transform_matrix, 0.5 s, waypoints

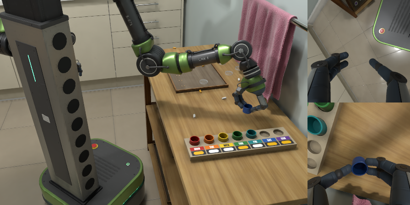R 235 -717 811, 1 4 -100, 24 97 4, 26, tips 0 -21 128, 12 21 130, -12 22 130. L 189 236 687, 34 5 -94, -93 -14 -34, 49, tips 0 34 146, 12 -33 147, -12 -33 147. Base. Camera -734 -982 1482, 67 49 -55, 58 -81 -3
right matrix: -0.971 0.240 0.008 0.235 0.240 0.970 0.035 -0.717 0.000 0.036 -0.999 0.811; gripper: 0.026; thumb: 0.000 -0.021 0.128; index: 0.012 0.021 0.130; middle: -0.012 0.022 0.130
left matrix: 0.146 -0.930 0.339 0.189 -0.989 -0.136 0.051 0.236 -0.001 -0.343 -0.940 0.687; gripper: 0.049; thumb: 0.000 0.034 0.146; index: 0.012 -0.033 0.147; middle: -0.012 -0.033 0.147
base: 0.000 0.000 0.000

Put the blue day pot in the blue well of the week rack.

right matrix: -0.959 0.283 0.007 0.168 0.283 0.959 0.024 -0.809 0.000 0.025 -1.000 0.811; gripper: 0.011; thumb: 0.000 -0.017 0.126; index: 0.012 0.018 0.129; middle: -0.012 0.018 0.129
left matrix: 0.143 -0.930 0.338 0.188 -0.990 -0.135 0.050 0.236 -0.001 -0.342 -0.940 0.688
base: 0.000 0.000 0.001
